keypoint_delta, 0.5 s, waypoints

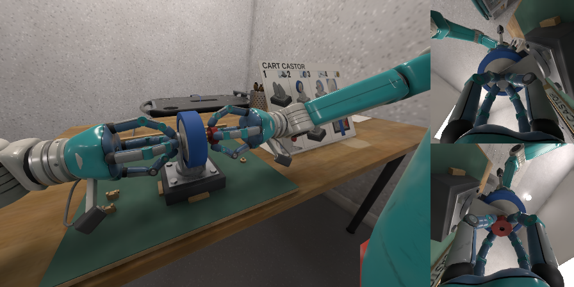R 0 105 257, -92 0 -40, -12 -95 27, 29, tips 0 -21 123, 21 0 122, 0 21 123, -22 0 122. L -78 105 221, 91 -1 40, 9 98 -18, 17, tips 0 16 123, 14 0 123, 0 -14 123, -16 0 123. Base. Head -41 26. Camera 227, 0 43 90, 100 0 0

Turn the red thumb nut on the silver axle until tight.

R500501500506465486493534517t500517492i478500488m500476487r522500488 L500500500499485503501515498t500490495i490500495m504514493r512497495 B500500500
